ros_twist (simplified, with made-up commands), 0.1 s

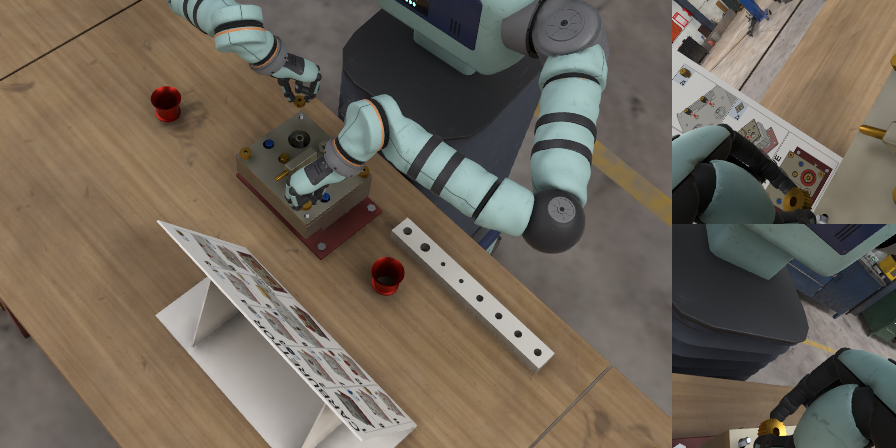R 334 -90 961, 0 -1 -100, -65 76 0, 6, tips 13 26 104, 13 52 105, 5 37 53. L 480 53 949, 0 0 -100, -91 42 0, 7, tips 14 -26 104, 14 -53 105, 6 -38 52. Base. Camera 1057 512 2143, -42 -29 -86, -65 76 6

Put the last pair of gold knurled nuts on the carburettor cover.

right_twist: {linear: {x: -0.003, y: 0.023, z: -0.026}, angular: {x: -0.03, y: -0.01, z: 0.12}}
right_gripper: {position: 0.000}
right_thumb: {thumb_x: -0.002, thumb_y: -0.019, thumb_z: 0.012}
right_index: {index_x: -0.002, index_y: 0.009, index_z: 0.005}
right_middle: {middle_x: 0.000, middle_y: 0.000, middle_z: 0.000}
left_twist: {linear: {x: -0.002, y: 0.006, z: -0.009}, angular: {x: 0.00, y: 0.00, z: 0.00}}
left_gripper: {position: 0.000}
left_thumb: {thumb_x: 0.000, thumb_y: 0.000, thumb_z: 0.000}
left_index: {index_x: 0.000, index_y: 0.000, index_z: 0.000}
left_middle: {middle_x: 0.000, middle_y: 0.000, middle_z: 0.000}
cmd_vel: {linear: {x: 0.000, y: 0.000}, angular: {z: 0.00}}
